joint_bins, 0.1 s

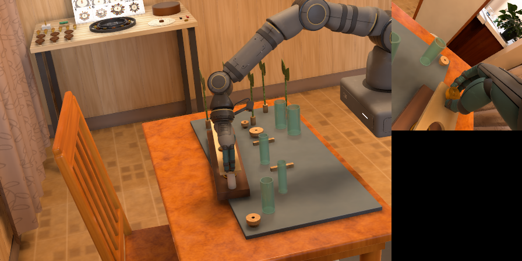R joints -4 62 10 62 36 49 -94, 582 197 110, 0 1 -100, 19 98 0, 21, tips 11 23 104, 18 56 105, 4 57 106. Torso joints 577. Base. Camera 752 1483 845, -6 -90 -43, -99 12 -11

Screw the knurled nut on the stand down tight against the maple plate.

128 122 128 140 133 113 136 23 128 128 128 128 128 128 128 128 128 128 128 128 128
